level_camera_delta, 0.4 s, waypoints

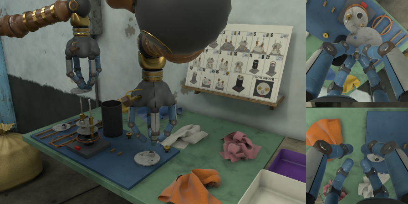R -2 370 729, 0 100 0, -13 0 99, 30, tips 0 -25 179, 24 0 179, -1 25 179, -25 0 179. L -257 275 982, 0 100 0, -73 0 -69, 15, tips 0 17 178, 18 0 178, 0 -17 178, -17 1 178. Base. Camera 540, 0 33 94, 100 0 0

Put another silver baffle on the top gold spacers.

R500500500t500500500i500500500m500501500r500500500 L517512474500482500486t500481489i472500482m500526483r527500482
